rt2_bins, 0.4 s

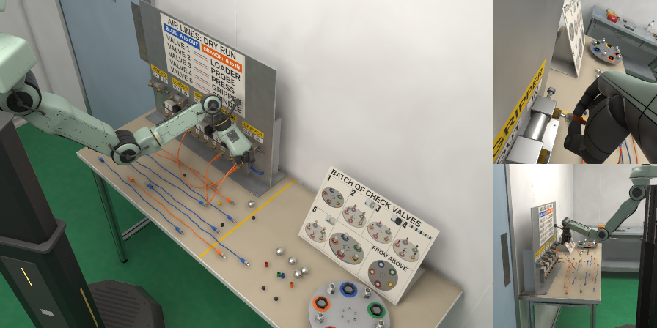R 455 -567 180, 22 -9 -97, -64 -77 -7, 0, tips 22 42 128, 25 68 130, 8 54 76, -13 52 68. Base. Camera -844 -903 1464, 69 18 -70, 25 -97 0

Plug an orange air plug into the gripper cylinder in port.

0 129 127 129 125 125 128 255 128 127 129 128 128 127 128 128 128 128 128 128 128 128 128
